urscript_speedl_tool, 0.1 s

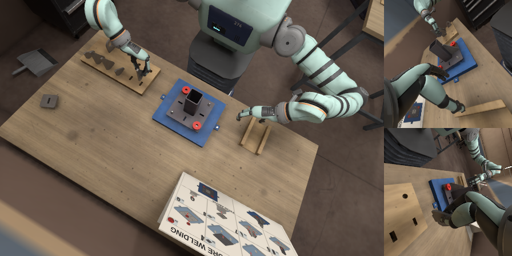R -122 575 395, -6 95 -30, 98 0 -20, 0, tips 12 33 104, 16 46 105, 3 46 105. L 286 572 224, 0 100 0, 99 0 -16, 70, tips 13 2 105, 18 -81 106, 3 -81 105. Base. Camera 690, 11 95 30, 99 -12 0

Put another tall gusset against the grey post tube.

speedl(in_tool([-0.012, 0.033, 0.004, -0.13, 0.00, -0.41]), a=5) # right
rq_move(255) # right
set_thumb([0.000, 0.000, 0.000]) # right
set_index([0.000, 0.000, 0.000]) # right
set_middle([0.000, 0.000, 0.000]) # right
speedl(in_tool([0.000, 0.000, 0.000, 0.00, 0.00, 0.00]), a=5) # left
rq_move(33) # left
set_thumb([0.000, 0.000, 0.000]) # left
set_index([0.000, 0.000, 0.000]) # left
set_middle([0.000, 0.000, 0.000]) # left
set_base([0.000, 0.000, 0.00])
